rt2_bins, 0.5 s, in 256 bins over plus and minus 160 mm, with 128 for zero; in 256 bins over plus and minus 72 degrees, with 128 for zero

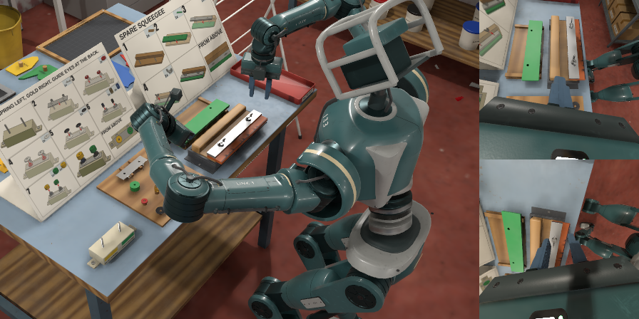R 402 -100 128, -1 0 -100, -93 -38 1, 34. L 461 161 119, -7 -70 -71, -98 18 -8, 0. Base. Camera -297 1146 1227, 37 -62 -69, -83 -56 5

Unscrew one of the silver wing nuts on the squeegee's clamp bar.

0 133 149 105 128 128 98 176 130 110 112 113 137 141 255 128 128 128
